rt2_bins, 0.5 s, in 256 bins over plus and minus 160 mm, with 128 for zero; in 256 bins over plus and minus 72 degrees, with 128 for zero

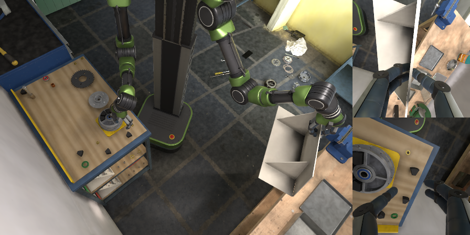R 466 -88 994, 14 11 -98, 8 99 13, 55, tips 0 -37 145, 12 35 147, -12 36 146. L 341 781 1344, 2 23 -97, 7 97 23, 0, tips 0 6 145, 12 -7 146, -12 -8 146. Base. Camera 904 297 2176, -44 -9 -89, -33 94 7

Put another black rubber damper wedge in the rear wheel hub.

0 134 141 111 122 137 185 142 128 128 128 128 128 128 128 128 128 128 128 128 128 128 128 255 128 128 128 128 128 128 128 128 128 128 128 128
